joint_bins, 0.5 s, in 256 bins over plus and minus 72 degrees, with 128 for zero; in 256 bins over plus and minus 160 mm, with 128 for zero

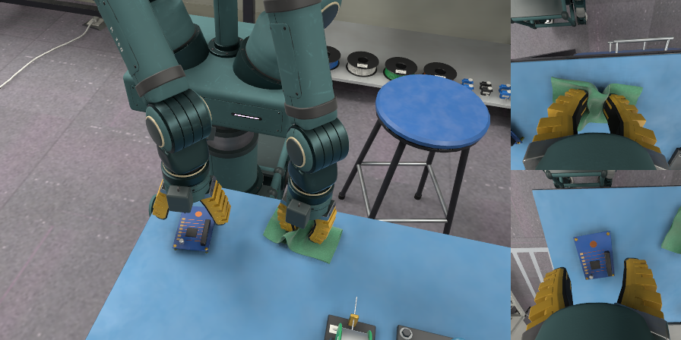R joints -31 50 0 101 -26 43 45, 487 87 53, 0 0 -100, -14 99 0, 68. L joints -32 43 -55 125 36 26 -58, 439 267 14, 0 0 -100, 21 98 0, 25. Torso joints 108. Camera 908 298 648, -66 -17 -73, -25 97 1

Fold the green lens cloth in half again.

128 128 128 128 128 128 128 195 128 128 128 128 128 127 128 26 128
